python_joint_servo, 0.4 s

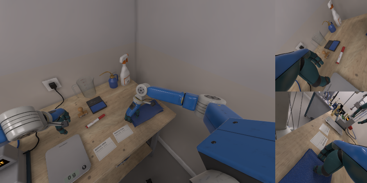R joints 46 47 -55 86 93 -70 -68, 524 -136 69, 3 -11 -99, -25 96 -11, 29, tips 15 25 124, 21 69 125, 4 69 125. L joints 47 74 -51 135 46 -78 73, 488 200 224, 0 0 -100, -100 0 0, 45, tips 15 -17 124, 21 -77 125, 4 -76 126. Torso joints 728. Base. Head -19 42. Camera 133 -27 676, 70 -24 -67, -33 -95 0
right.servo_j([0.808, 0.812, -0.962, 1.506, 1.621, -1.229, -1.188])
right.gripper.move(0.029)
right.move_thumb(0.015, 0.025, 0.124)
right.move_index(0.021, 0.069, 0.125)
right.move_middle(0.004, 0.069, 0.125)
left.servo_j([0.814, 1.296, -0.887, 2.360, 0.799, -1.354, 1.277])
left.gripper.move(0.045)
left.move_thumb(0.015, -0.017, 0.124)
left.move_index(0.021, -0.077, 0.125)
left.move_middle(0.004, -0.076, 0.126)
torso.move(0.728)
base.move(0.000, 0.000, 0.000)
head.move(-0.332, 0.731)

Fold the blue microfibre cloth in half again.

right.servo_j([0.805, 0.799, -0.967, 1.482, 1.617, -1.225, -1.203])
right.gripper.move(0.030)
right.move_index(0.021, 0.069, 0.126)
right.move_middle(0.004, 0.070, 0.125)
left.servo_j([0.816, 1.292, -0.889, 2.352, 0.800, -1.353, 1.273])
left.move_thumb(0.015, -0.016, 0.124)
